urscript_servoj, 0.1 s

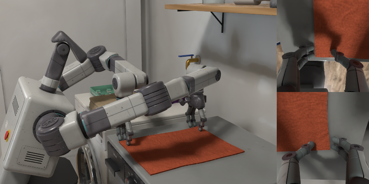R joints 134 15 -113 49 -66 91 119, 771 -112 18, 0 -4 -100, -1 100 -4, 44, tips 0 -31 145, 12 30 146, -12 30 146. L joints 140 6 -98 97 -64 81 -2, 436 -117 18, -1 -4 -100, 1 -100 4, 44, tips 0 30 145, 12 -31 146, -12 -30 147. Torso joints 64. Camera -7 -1327 578, 37 89 -27, 92 -39 -2
servoj([2.3334, 0.2647, -1.9723, 0.8531, -1.1566, 1.5921, 2.0818]) # right
rq_move(165) # right
set_thumb([0.000, -0.031, 0.145]) # right
set_index([0.012, 0.030, 0.146]) # right
set_middle([-0.012, 0.030, 0.146]) # right
servoj([2.4447, 0.1124, -1.7080, 1.6914, -1.1187, 1.4063, -0.0402]) # left
rq_move(167) # left
set_thumb([0.000, 0.030, 0.145]) # left
set_index([0.012, -0.031, 0.146]) # left
set_middle([-0.012, -0.030, 0.147]) # left
set_torso([0.064])

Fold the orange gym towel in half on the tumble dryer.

servoj([2.3286, 0.2668, -1.9725, 0.8538, -1.1570, 1.5882, 2.0803]) # right
rq_move(164) # right
set_index([0.012, 0.031, 0.146]) # right
servoj([2.4409, 0.1111, -1.7119, 1.6918, -1.1230, 1.4033, -0.0397]) # left
rq_move(162) # left
set_thumb([0.000, 0.032, 0.145]) # left
set_index([0.012, -0.030, 0.146]) # left
set_middle([-0.012, -0.031, 0.147]) # left
